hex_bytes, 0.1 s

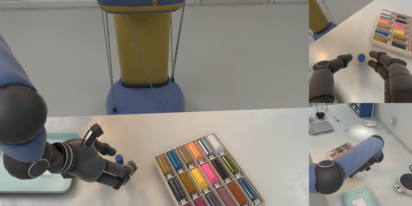R -94 605 333, 47 79 41, 67 -1 -75, 46, tips 0 -35 177, 15 34 178, -15 34 178. Camera 666, 0 75 66, 100 0 0

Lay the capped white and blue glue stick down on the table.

7EF8048047B68C5850B29800800800800800800800800800
